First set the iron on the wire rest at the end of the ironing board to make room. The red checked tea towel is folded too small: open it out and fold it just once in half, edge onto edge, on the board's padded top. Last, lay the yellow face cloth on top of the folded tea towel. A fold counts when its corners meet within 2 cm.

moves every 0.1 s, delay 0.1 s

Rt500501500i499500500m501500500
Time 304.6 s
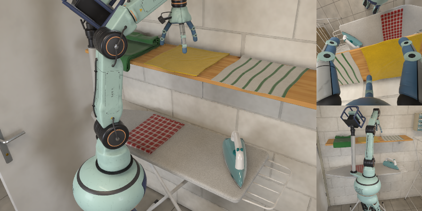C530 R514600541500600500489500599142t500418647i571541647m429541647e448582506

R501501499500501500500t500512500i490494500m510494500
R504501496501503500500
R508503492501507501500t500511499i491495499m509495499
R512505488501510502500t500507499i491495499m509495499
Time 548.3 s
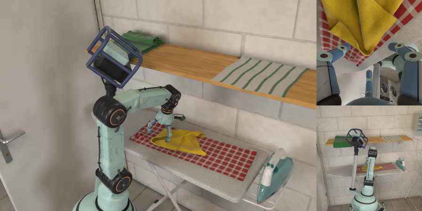C530 R488724561477596514451501413099t500442646i550529646m450529647e441645493

R537498497491493494500
R536502497490493497500
R535504497489494498500
R533505497488494499500
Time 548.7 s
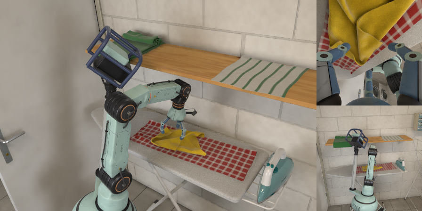C530 R505723559483599499461492408099t500442646i550529646m450529647e451647503

R528505498489495499500
R520504499493497499500
R512502499496498499500
R506501499498498499500
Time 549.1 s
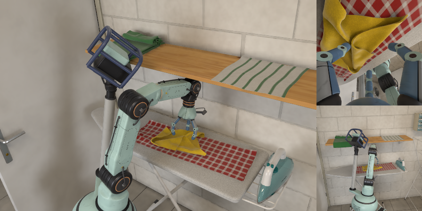C530 R517725557484597483467479408099t500442646i550529646m450529647e462650512

R501501500499499500500
hold
hold
R500501499498500500500t500495500i504502500m496503500
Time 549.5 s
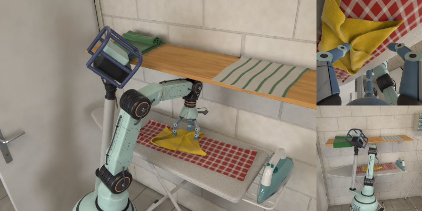C530 R519725557485597481469477408099t500442646i550529646m450529647e463651513

R500502499496501501500t500483500i514508500m485509500
R500502499494501501500t500478501i520512500m479512500
R501503498491501502500t500484501i517510500
R501504497490501503500t500492500
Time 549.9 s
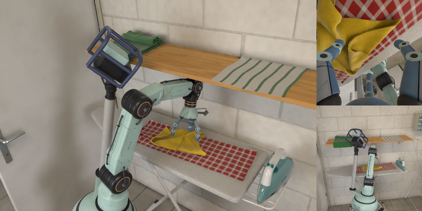C530 R519726556483595474468470410137t500424647i566538647m434538647e464652515

R501505498490501502500t500495499
R500503498492501501500t500498499
R499502499495500501500
R500501499498500501500
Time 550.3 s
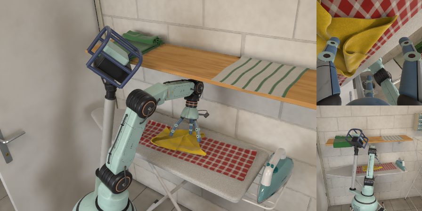C530 R519727555480591463468458415142t500418647i571541647m429541647e469655520

hold
R500502500
R499504500
R498507499
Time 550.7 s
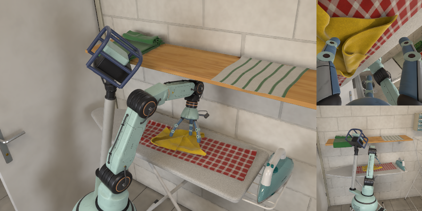C530 R519728554479590462468457416142t500418647i571541647m429541647e469655520

R497509498
R495509495
R494508492
R492505489
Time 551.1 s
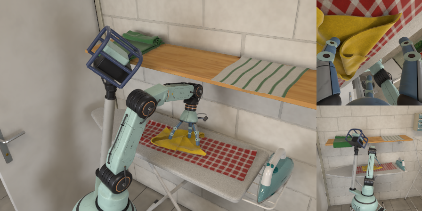C530 R517732553479590462468457416142t500418647i571541647m429541647e469655520

R489503487
R488501485
R487500483
R487500482
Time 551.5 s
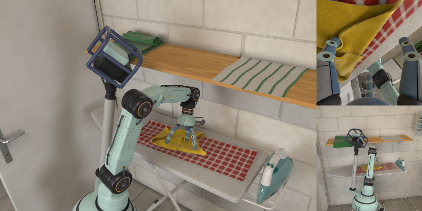C530 R512733547479590462468457416142t500418647i571541647m429541647e465652515

R487500482
R487500482
R487500482
R487500481
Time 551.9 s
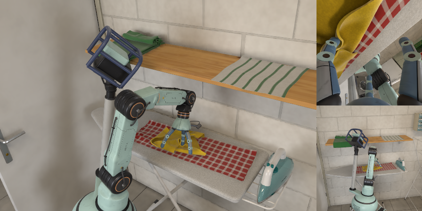C530 R506733539479590462468457416142t500418646i571541647m429541647e458649509

R487500481
R488500483
R490500486
R493500490
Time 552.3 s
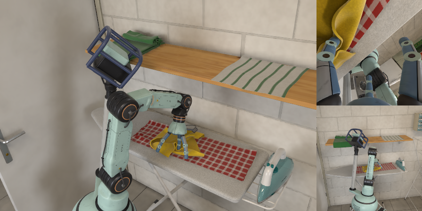C530 R500733531479590462468457415142t500418646i571541647m429541647e451647503

R496500493499500500500
hold
hold
R500500500t500501501
hold
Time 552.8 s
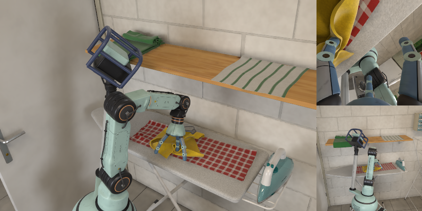C530 R499733529479590462468457416142t500417646i571541647m429541647e449646501

hold
R499500498
R497501496
R495501493t500502500
R493501490
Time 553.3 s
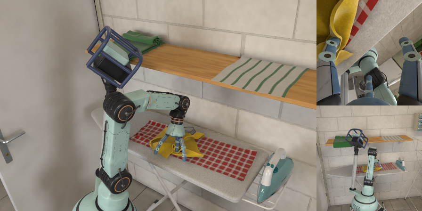C530 R498733528480590462468457416142t500417647i571541647m429541647e448646500

R492501487
R491501485t500502501
R491500485
R491500486t500503501
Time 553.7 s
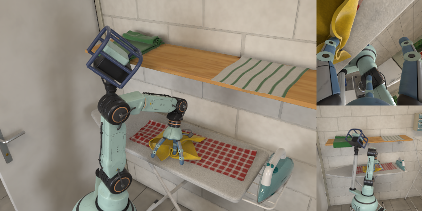C530 R494733522480590462468457416142t500417646i571541647m429541647e443645497

R491499487
R491496488
R491491490
R492487492t500499500
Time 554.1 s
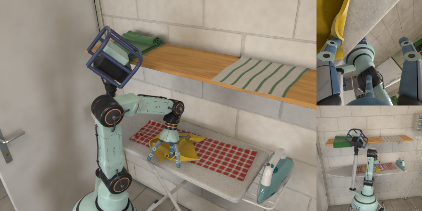C530 R490732516480590462468457416142t500420647i571541647m429541647e438645493

R494484494
R495485496t500498500
R497489498
R498493499
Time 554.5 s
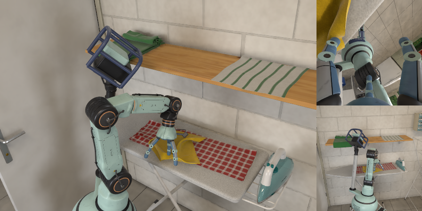C530 R487726514480590462468457416142t500418647i571541647m429541647e432645490

R499496500
hold
hold
hold
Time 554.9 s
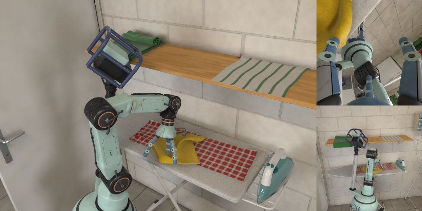C530 R487724514480590461468457416142t500418647i571541647m429541647e432645489

hold
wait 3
R500500502501499501500
R501500505503497501500
R502500510506494501500
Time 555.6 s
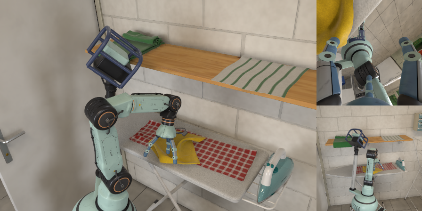C530 R487724515479590462470457415142t500418647i571541647m429541647e432645489

R501500514508491502500
R501500517510489502500
R502500518512489502500
R503500519512488503500
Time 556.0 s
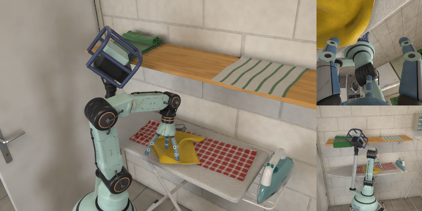C530 R488724522482594471483468407142t500418647i571541647m429541647e432645489

R503500519512488503500
R503500520512488503500
R502500520512488503500
R503501520512488503500
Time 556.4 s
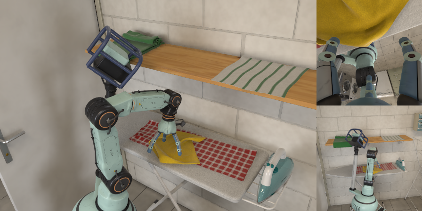C530 R489724531482597485502485401142t500418647i571541647m429541647e432645489

R503500519512488503500
R503500519512488503500
R502500519512488503500
R503501520512488502500
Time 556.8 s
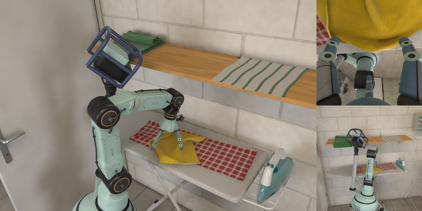C530 R491724540479598499521503402142t500418647i571541647m429541647e434645491

R503501520512488502500
R503500519513488503500
R503500519512488503500
R503501520512488503500
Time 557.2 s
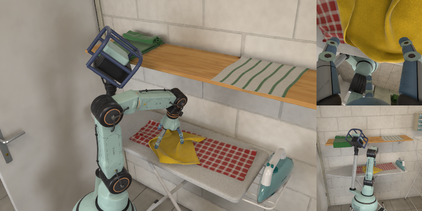C530 R492724549474596513539522410142t500418647i571541647m429541647e437645493

R503501520512489503500
R503501519512489503500
R503500519512488503500
R503500520512488503500
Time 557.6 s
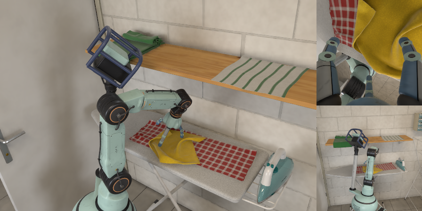C530 R493725558467591524552539424142t500418647i571541647m429541647e442645497

R503501520512488503500
R502501518511489502500
R502501516509491502500
R501500511507494502500
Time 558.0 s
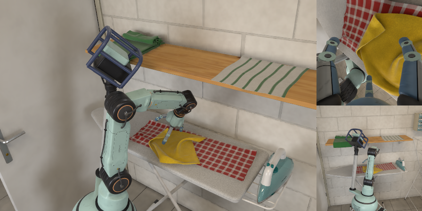C530 R494725566459586532563552442142t500418647i571541647m429541647e449646501

R501500507505496501500
hold
hold
hold
R497502499500500501500
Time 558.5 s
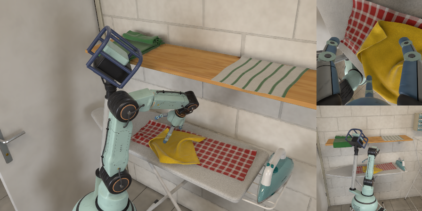C530 R495725569457583535565556448142t500418647i571541647m429541647e452647503

R494504497
R489506493
R483508490499500501500
R480509489
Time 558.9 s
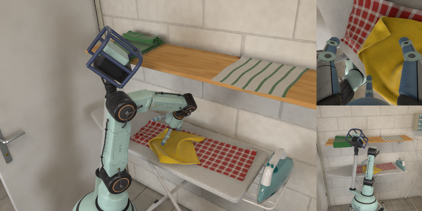C530 R491727567456583535564556448142t500418647i571541647m429541647e450647502

R478511488499499501500
R478511488499499502500
R479511490
R480510494500500502500
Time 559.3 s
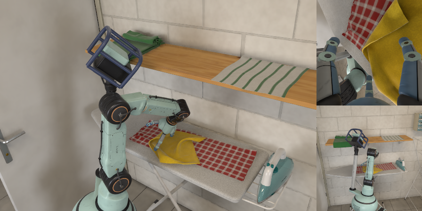C530 R481732562454582534563557448142t500418647i571541647m429541647e444646498

R481508499
R484506505500500501500
R486504510501500501500
R488503514501500501500
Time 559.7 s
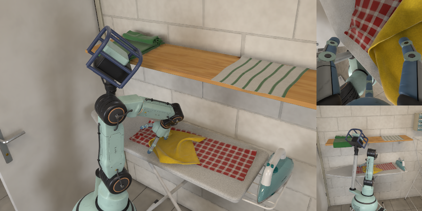C530 R473735563452581534562558448142t500418647i571541647m429541647e441645496

R488501516
R489500516501500501500
R489500516
R490500517501500501500
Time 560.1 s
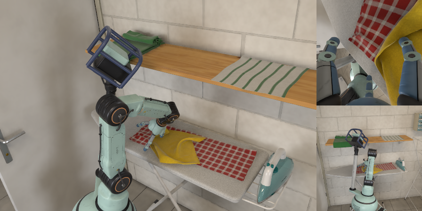C530 R468736570451580535562560449142t500418647i571541647m429541647e442645495

R490499517
R491500517
R491500517501500501500
R491500518
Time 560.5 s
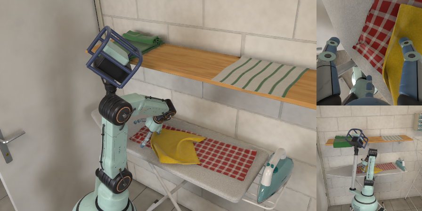C530 R464736577451580535561560449142t500418647i571541647m429541647e445646496

R491500518
R492496516501500501500
R493492514501499501500
R495489511501498501500
